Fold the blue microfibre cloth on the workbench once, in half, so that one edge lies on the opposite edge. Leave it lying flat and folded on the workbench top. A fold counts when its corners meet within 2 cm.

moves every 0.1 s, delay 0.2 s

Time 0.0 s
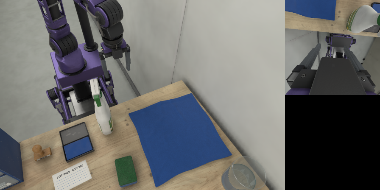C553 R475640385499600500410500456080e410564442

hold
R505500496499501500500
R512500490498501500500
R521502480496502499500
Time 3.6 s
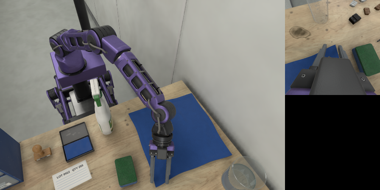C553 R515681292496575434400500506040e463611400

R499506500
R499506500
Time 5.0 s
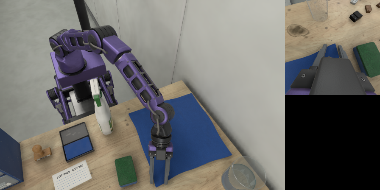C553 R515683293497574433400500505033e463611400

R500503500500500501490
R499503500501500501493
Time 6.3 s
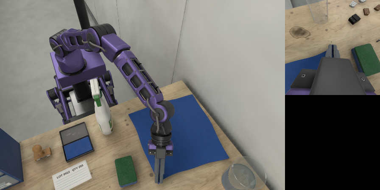C553 R515679293497574433400500505004e463610401

hold
hold
R499492503500503500500
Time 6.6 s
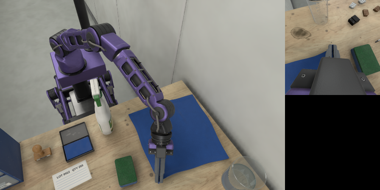C553 R515678293497574433400500505004e462609401

R497483507500505500500
R495475513500510500500
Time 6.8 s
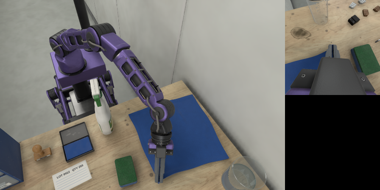C553 R515678293496574433400500505004e462609401

R491473518500514501500
R490475523500517501500
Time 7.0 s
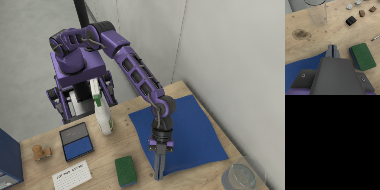C553 R514674295493574433400500510004e462608402

R488479525500518500500
R488484526501518500500
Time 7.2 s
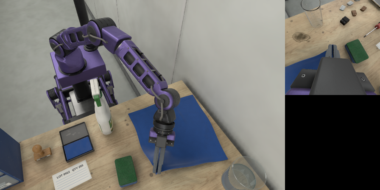C553 R512668299486574434402500521004e463606405

R487489527501519501500
R487494527500519501500
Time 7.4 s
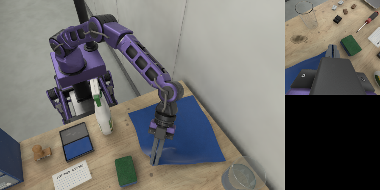C553 R509663305478574437406501533004e464605408

R487497528500518500500
R487499528500518500500
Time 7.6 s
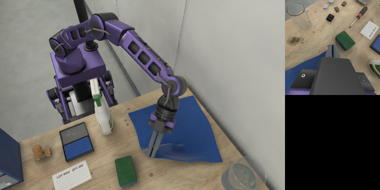C553 R506661310469574441411500546004e465604411

R488501527500519501500
R488503527501518501500
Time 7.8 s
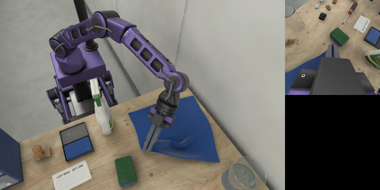C553 R503661316462574445418500557004e466604413

R487505527501518500500
R487506528500518500500
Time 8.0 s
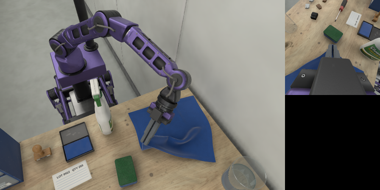C553 R501661322454574450427500568004e468604415

R488509527500518500500
R488512528501519500500
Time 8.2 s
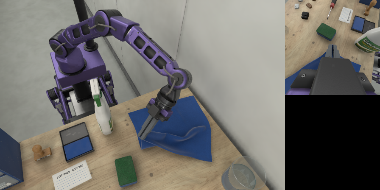C553 R498662328449574457436500577004e468604416

R487514528501519500500
R487518528500518500500
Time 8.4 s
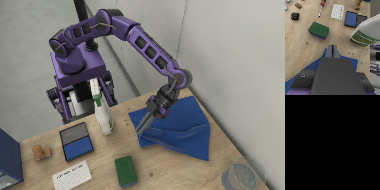C553 R495664334444574464446500584004e469604418

R488520528500517500500
R490523526500514500500
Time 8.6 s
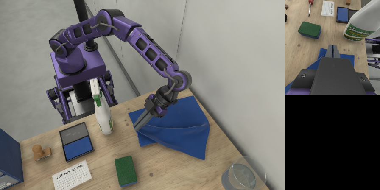C553 R492668340439574472459500591004e470605418

R491523522501510500500
R493519516501506500500
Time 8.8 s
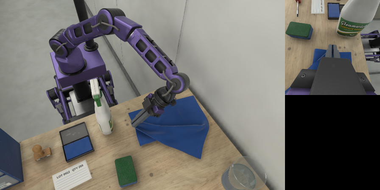C553 R490672346436574479470500595004e470605420

R496514510
R499508506
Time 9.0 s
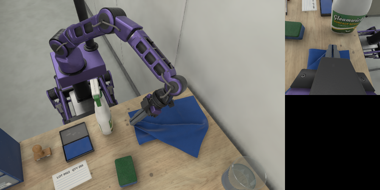C553 R488677350435574484475500597004e471605421

hold
R500500500
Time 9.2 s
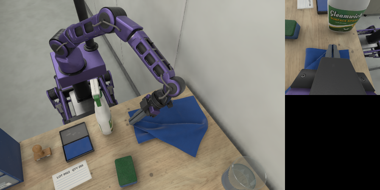C553 R487680352435574484476500597004e471605422

hold
hold
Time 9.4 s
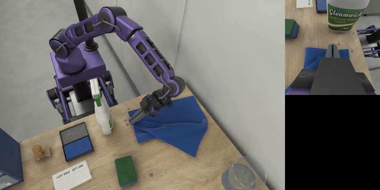C553 R487680352435574484476500597004e471605422

R500499500500500500536
hold
R500498500
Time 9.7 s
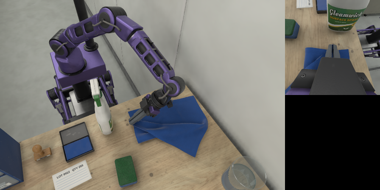C553 R487680352435574484476500597006e471605422

R500496500
R502488499
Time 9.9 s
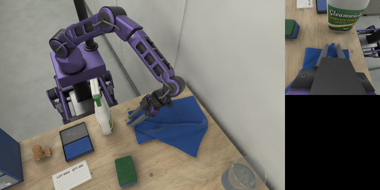C553 R487679352435574484476500597035e471604422

R505479497500498500500
R512476493500492500500
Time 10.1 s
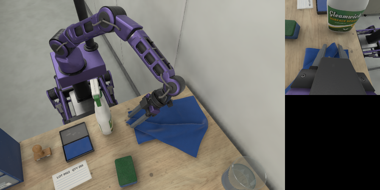C553 R487678352435574484476500597040e471604422

R520477489500486500500
R525482487500483500500
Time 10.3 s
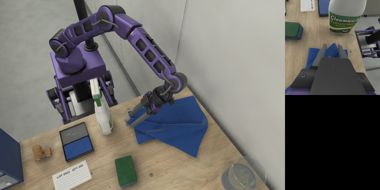C553 R489673351435574483474500596040e470603422

R526487486499482500500
R525492486499482500500
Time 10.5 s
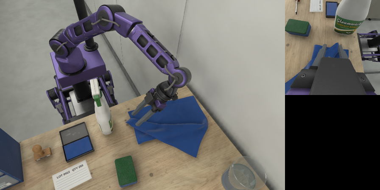C553 R494668348438575475463500593040e470603423

R525494486500482500500
R524496487500482500500
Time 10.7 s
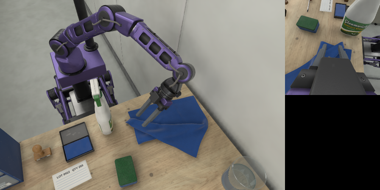C553 R500666346442574467451500587040e471603423

R524498488500482500500
R524498488499481500500
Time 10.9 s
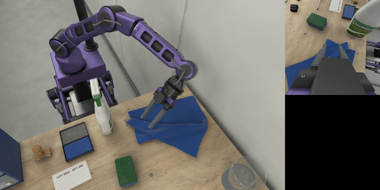C553 R505665343447574460440500580040e471604423

R523499487499481500500
R523499488500482500500
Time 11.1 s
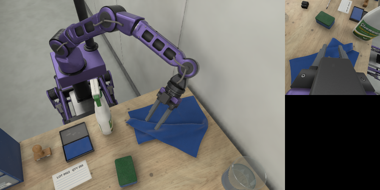C553 R510665340452574453429500571040e472604424

R523500488500482500500
R523501488500482500500
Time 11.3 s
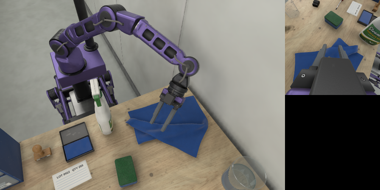C553 R515664338459574446420500560040e472604424

R523501489500482499500
R523501488500482499500
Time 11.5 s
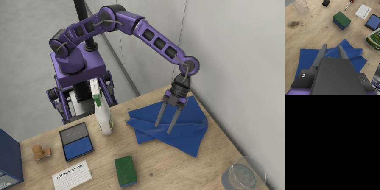C553 R520664335467574442413499549040e472604424

R523501488499482500500
R524503488499482500500
